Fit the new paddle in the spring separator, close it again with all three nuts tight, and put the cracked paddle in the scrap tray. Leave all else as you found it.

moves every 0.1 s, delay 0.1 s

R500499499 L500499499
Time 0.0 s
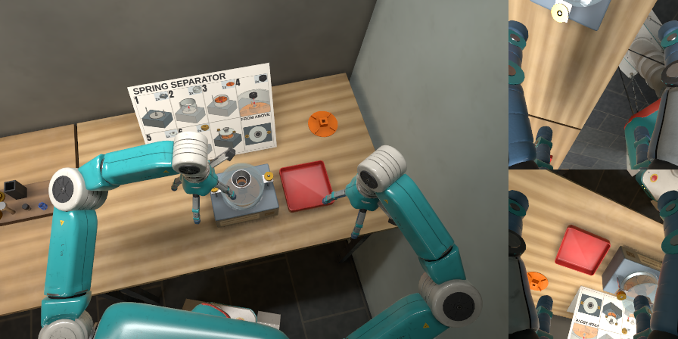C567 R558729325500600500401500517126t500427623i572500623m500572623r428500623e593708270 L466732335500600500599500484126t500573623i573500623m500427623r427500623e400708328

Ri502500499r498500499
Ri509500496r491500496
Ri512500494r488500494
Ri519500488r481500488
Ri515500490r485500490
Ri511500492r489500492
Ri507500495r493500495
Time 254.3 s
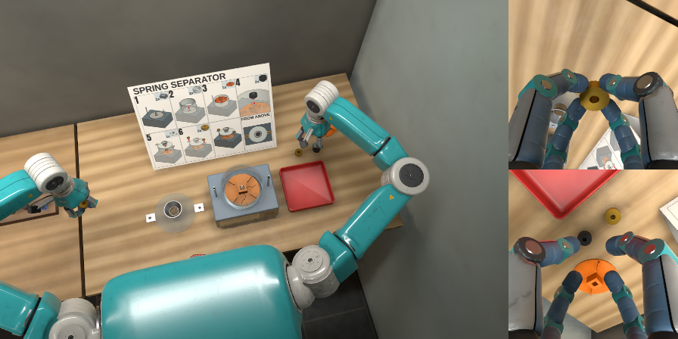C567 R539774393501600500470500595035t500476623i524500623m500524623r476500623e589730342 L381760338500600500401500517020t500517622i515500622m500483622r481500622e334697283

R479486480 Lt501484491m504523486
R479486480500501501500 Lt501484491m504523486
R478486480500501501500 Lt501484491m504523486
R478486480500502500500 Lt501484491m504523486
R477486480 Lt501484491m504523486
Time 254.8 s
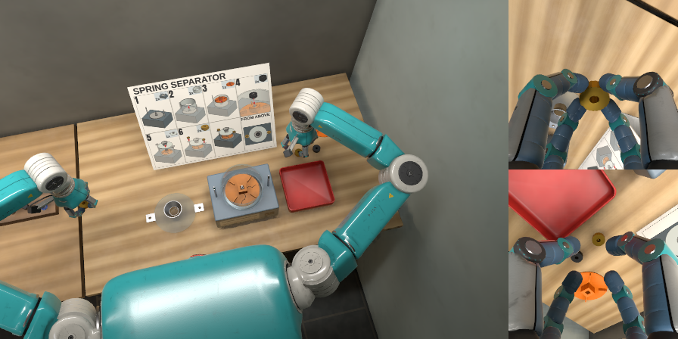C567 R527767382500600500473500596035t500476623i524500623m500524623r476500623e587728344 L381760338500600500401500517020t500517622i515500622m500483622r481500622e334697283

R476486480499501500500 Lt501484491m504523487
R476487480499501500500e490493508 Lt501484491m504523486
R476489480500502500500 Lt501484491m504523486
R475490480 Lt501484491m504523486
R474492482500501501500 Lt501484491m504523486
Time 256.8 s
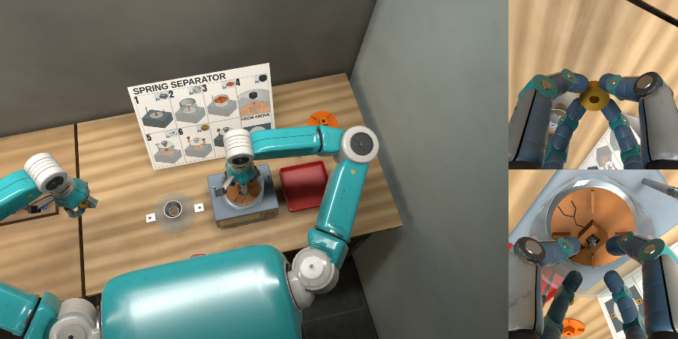C567 R488771357500600500480500598035t500476623i524500623m500524623r476500623e560725360 L381760338500600500401500517020t500517622i515500622m500483622r481500622e334697283

R501507499 Lt501484491m504523486
R501502499 Lt501484491m504523486
Lt501484491m504523486
Lt501484491m504523486
Lt501484491m504523486
R500500499 Lt501484491m504523486r521500489
R500502499 Lt501484491m504523486
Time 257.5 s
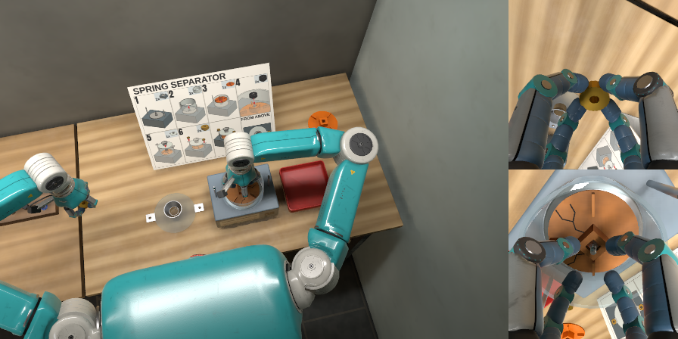C567 R488774357500600500480500598035t500476623i524500623m500524623r476500623e560727361 L381760338500600500401500517020t500517622i515500622m500483622r481500622e334697283

R500504499 Lt501484491m504523486
R500504500 Lt501484491m504523486
R501504500 Lt501484491m504523486
R501504499 Lt501484491m504523486
R501504498 Lt501484491m504523486
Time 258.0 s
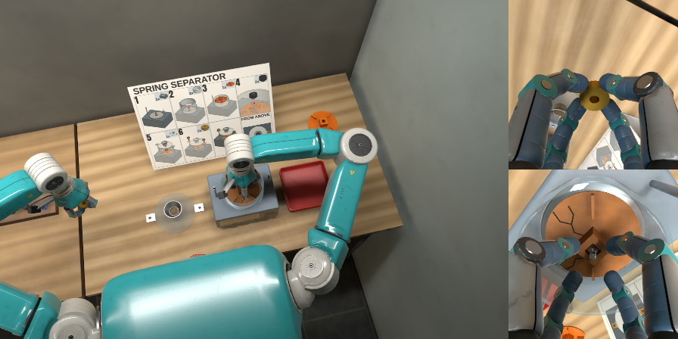C567 R488776357500600500480500598035t500476623i524500623m500524623r476500623e560729361 L381760338500600500401500517020t500517622i515500622m500483622r481500622e334697283

R500505499 Lt501484491m504523486
R500505499 Lt501484491m504523486
R500505499 Lt501484491m504523486
R500504499 Lt501484491m504523486
R500504499 Lt501484491m504523486
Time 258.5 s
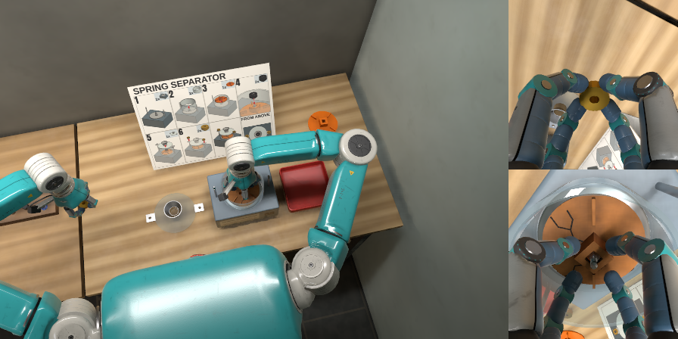C567 R488780357500600499480501598035t500476623i524500623m500524623r476500623e560731361 L381760338500600500401500517020t500517622i515500622m500483622r481500622e334697283

R500504499 Lt501484491m504523486
R500504499 Lt501484491m504523486
R500504499 Lt501484491m504523486
R500503499 Lt501484491m504523486
Lt501484491m504523486
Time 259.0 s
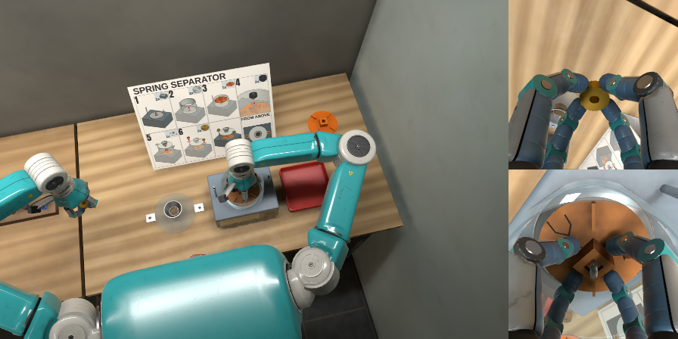C567 R488782357500600500480500598035t500476623i524500623m500524623r476500623e560732361 L381760338500600500401500517020t500517622i515500622m500483622r481500622e334697283

Lt501484491m504523486
Lt501484491i480500488m504523486
Lt501484491m504523486
Rt500505500i495500500m500494500r506500500 Lt501484491m504523486
Lt501484491m504523486
Rt500505500i495500500m500494500r506500500 Lt501484491m504523486
Rt500505500i494500500m500494500r506500500 Lt501484491m504523486
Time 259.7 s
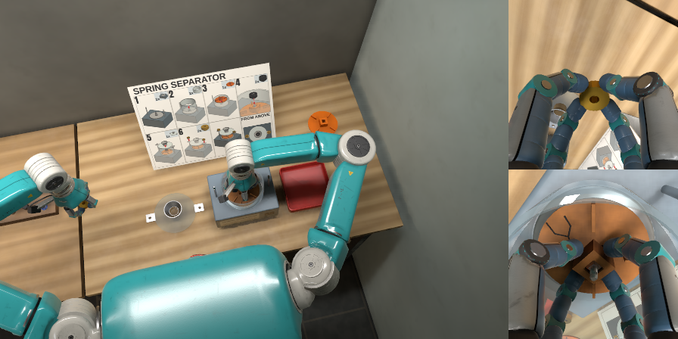C567 R488782357500600500480500598025t500480623i520500623m500519624r481500624e560733361 L381760338500600500401500517020t500517622i515500622m500483622r481500622e334697283

Rt500505500i494500500 Lt501484491m504523486
Rt500505498i493500497m500492497r507500497 Lt501484491m504523486
Rt500510494i484500491m500483490r516500491 Lt501484491m504523486
Rt500516490i476500485m500475484r524500485 Lt501484491m504523486
Lt501484491m504523486
R500499499 Lt501484491m504523486
Lt501484491m504523486
Lt501484491m504523486
Lt501484491m504523486
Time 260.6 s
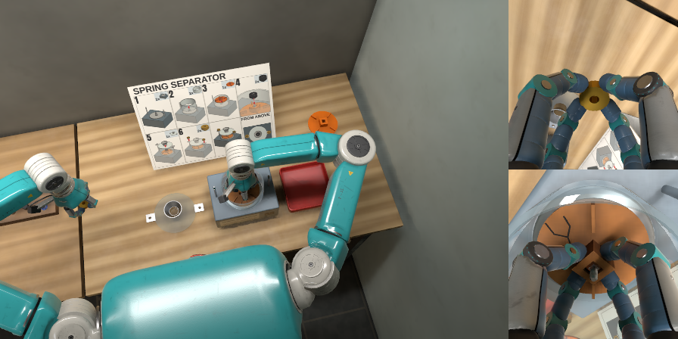C567 R488783357500600500480500598020t500483622i517500623m500516623r484500623e560733361 L381760338500600500401500517020t500517622i515500622m500483622r481500622e334697283

Lt501484491m504523486
Lm504523487
Lm504523487
R500497500 Lt501484491m504523486
R500495500 Lt501484491m504523486
R500494499 Lt501484491m504523486
R500494499 Lm504523487
R501494499 Lm504523487
R501493499 Lm504523487
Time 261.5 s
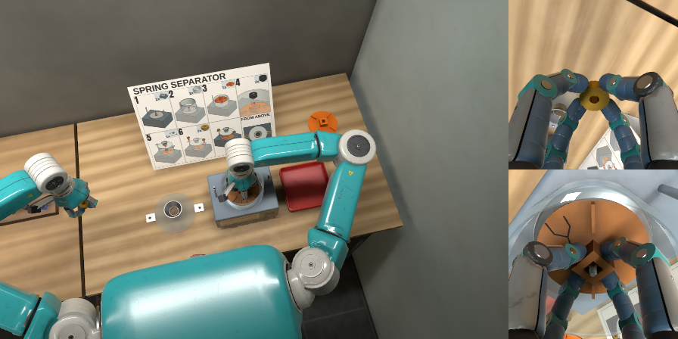C567 R488781357500600500480500598020t500483622i517500623m500516623r484500623e560732361 L381760338500600500401500517020t500517622i515500622m500483622r481500622e334697283

R501493498 Lt501484491m504523486
R500493499 Lt501484491m504523486
R500492499 Lm504523487
R500492499 Lm504523487
R500493499 Lm504523487
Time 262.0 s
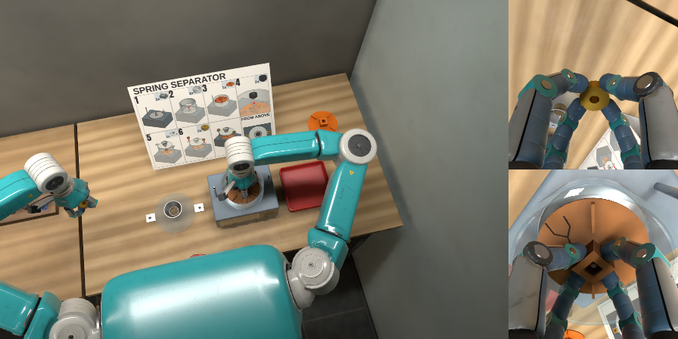C567 R488778357500600500480500598020t500483622i517500623m500516623r484500623e560730361 L381760338500600500401500517020t500517622i515500622m500483622r481500622e334697283

R500493499 Lt501484491m504523486
R500492499 Lt501484491m504523486
R500493499 Lt501484491m504523486
R501493500 Lt501484491m503523486
R501493500 Lt501484491m503523486
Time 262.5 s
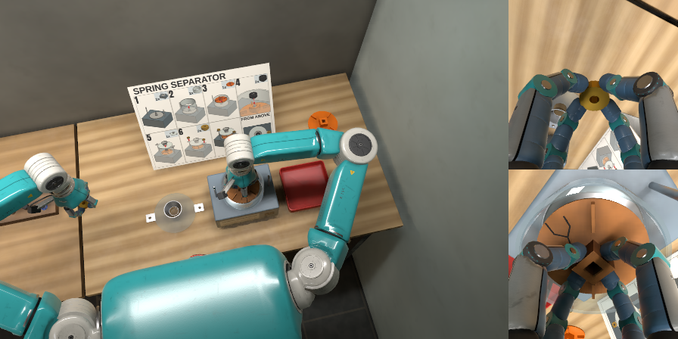C567 R488775357500600500480500598020t500483622i517500623m500516623r484500623e560728361 L381760338500600500401500517020t500517622i515500622m500483622r481500622e334697283

R500493499 Lt501484491m503523486
R500493499 Lt501484491m503523486
R500493499 Lt501484491m503523486
R500492499 Lt501484491m503523486
R500492499 Lt501484491m503523486
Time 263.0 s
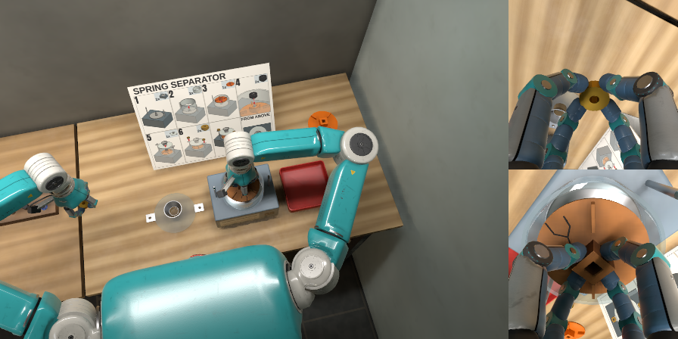C567 R488772357500600500480500598020t500483622i517500623m500516623r484500623e560727361 L381760338500600500401500517020t500517622i515500622m500483622r481500622e334697283

Lt501484491m503523486
Lt501484491m503523486
Lt501484491m503523486
R500498499 Lt501484491m503523486
Lt501484491m503523486
R500494499e501494499 Lt501484491m503523486
R500490500 Lt501484491m503523486
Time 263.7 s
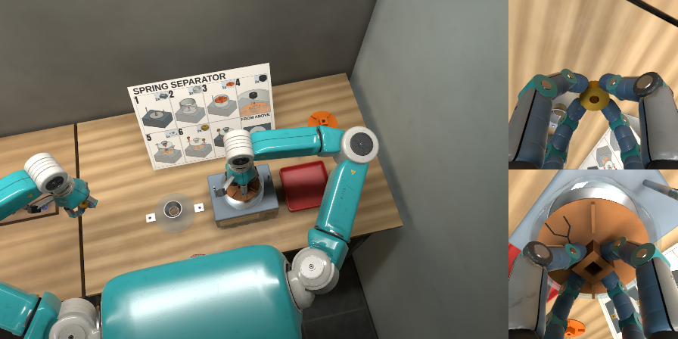C567 R488770357500600499480500598020t500483622i517500623m500516623r484500623e560725360 L381760338500600500401500517020t500517622i515500622m500483622r481500622e334697283

R501486500 Lt501484491m503523486
R502484499 Lt501484491m503523486
R505482501 Lt501484491m503523486
R509482502 Lt501484491m503523486r522500488
R515485503 Lt501484491m503523486
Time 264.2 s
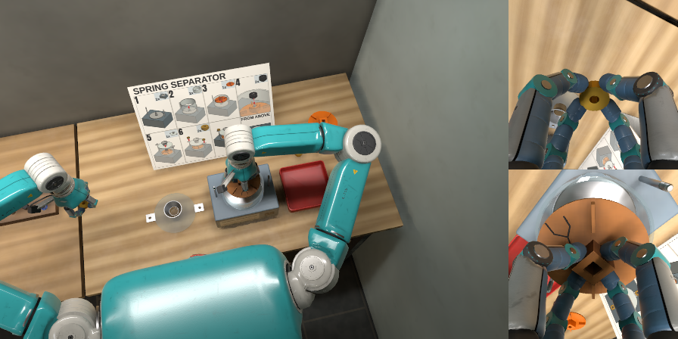C567 R489762357500600500480500598020t500483622i517500623m500516623r484500623e561721359 L381760338500600500401500517020t500517622i515500622m500483622r481500622e334697284

R519490504 Lt501484491m503523486
R523494505 Lt501484491m503523486
R526497505 Lt501484491m503523486
R527499506 Lt501484491m503523486
R528499506 Lt501484491m503523486
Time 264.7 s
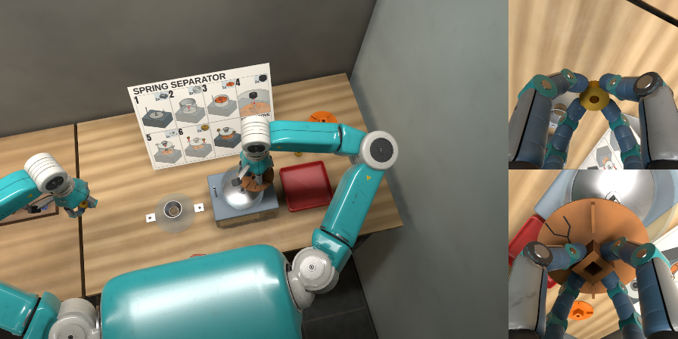C567 R501759360500600500480500598020t500483622i517500623m500516623r484500623e573721353 L381760338500600500401500517020t500517622i515500622m500483622r482500622e334697284

R529499506 Lt501484491m503523486
R529499506 Lt501484491m503523486
R530498507 Lt501484491m503523486
R531497507e523496478 Lt501484491m503523486
R532497508 Lt501484491m503523486
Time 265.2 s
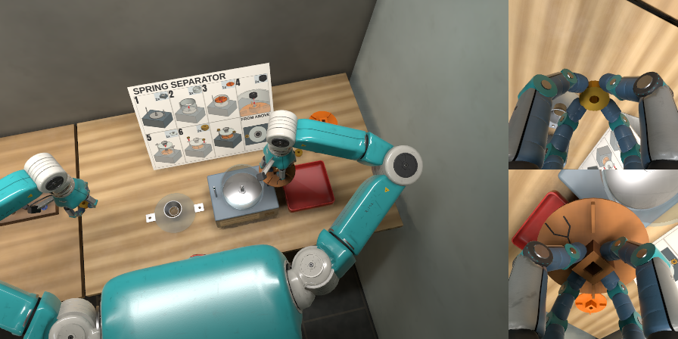C567 R515759363500600499480500598020t500483622i517500623m500516623r484500623e583721345 L381760338500600500401500517020t500517622i515500622m500483622r482500622e334697284

R532498508 Lt501484491m503523486
R532501507 Lt501484491m503523486
R531505506 Lt501484491m503523486
R524513505 Lt501484491m503523486
R517522503 Lt501484491m503523486
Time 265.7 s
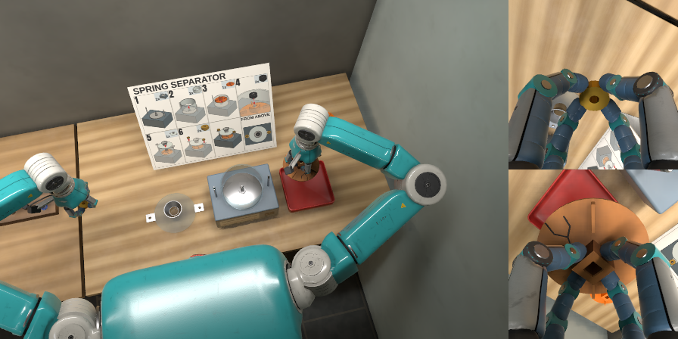C567 R534761368500600500480500598020t500483622i517500623m500516623r484500623e595720331 L381760338500600500401500517020t500517622i515500622m500483622r482500622e334697283

R508528502 Lt501484491m503523486
R502530501 Lt501484491m503523486
R499530500 Lt501484491m503523486
R499528500 Lt501484491m503523486
R500526499 Lt501484491m503523486
